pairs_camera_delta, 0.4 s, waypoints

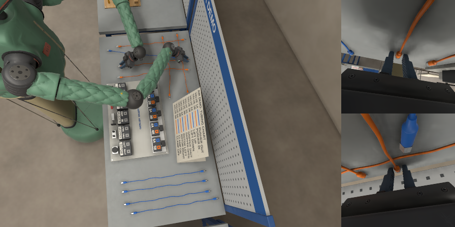R 125 -419 1659, 66 18 73, -8 -95 31, 21. L -368 -359 1607, -74 31 60, 14 94 -30, 21. Base. Camera 2295, 6 -32 -95

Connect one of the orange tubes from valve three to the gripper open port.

R: position x=+0 y=+1 z=+0 grip=-21 | L: position x=+0 y=+0 z=+0 grip=-21 | base forward=+0 left=+0 turn_left=+0.0
